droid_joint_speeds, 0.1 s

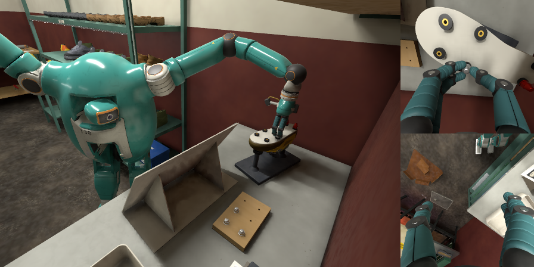R joints -5 147 35 84 -35 101 114, 365 -305 467, 0 0 -100, 0 100 0, 126, tips 0 -75 146, 12 74 147, -12 74 147. L joints 75 131 -94 83 -62 76 102, 172 718 198, 0 0 -100, -74 67 0, 5, tips 0 12 145, 12 -10 145, -12 -10 145. Torso joints 479. Base. Camera 850 334 600, -86 8 -51, 7 100 4

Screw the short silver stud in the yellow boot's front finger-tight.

[-0.03, 0.01, 0.00, -0.01, 0.00, -0.01, -0.01, 0.00, 0.000, 0.000, 0.000, 0.000, 0.000, 0.000, 0.000, 0.000, 0.000, 0.09, -0.02, -0.05, -0.02, -0.04, 0.04, -1.81, 1.00, 0.000, 0.000, 0.000, 0.000, 0.000, 0.000, 0.000, 0.000, 0.000, 0.002, 0.000, 0.000, 0.00]
